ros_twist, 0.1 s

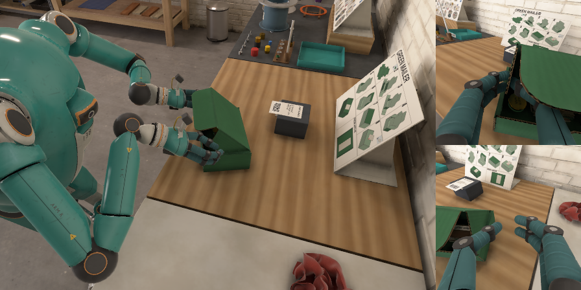R 509 -181 160, 88 2 -47, 7 -99 9, 20, tips 0 -19 145, 12 18 146, -12 18 146. L 528 103 115, 97 4 -26, 7 -99 11, 0, tips 0 8 144, 12 -5 146, -12 -8 147. Base. Camera 423 -755 742, 12 71 -70, 99 -15 1

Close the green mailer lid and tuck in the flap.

right_twist: {linear: {x: 0.006, y: -0.002, z: 0.041}, angular: {x: -0.16, y: 0.20, z: 0.28}}
right_gripper: {position: 0.021}
right_thumb: {thumb_x: 0.000, thumb_y: -0.013, thumb_z: 0.000}
right_index: {index_x: 0.000, index_y: 0.000, index_z: 0.000}
right_middle: {middle_x: 0.000, middle_y: 0.009, middle_z: 0.003}
left_twist: {linear: {x: 0.000, y: 0.000, z: 0.000}, angular: {x: 0.00, y: 0.00, z: 0.00}}
left_gripper: {position: 0.000}
left_thumb: {thumb_x: 0.000, thumb_y: 0.000, thumb_z: 0.000}
left_index: {index_x: 0.000, index_y: 0.000, index_z: 0.000}
left_middle: {middle_x: 0.000, middle_y: 0.000, middle_z: 0.000}
cmd_vel: {linear: {x: 0.000, y: 0.000}, angular: {z: 0.00}}
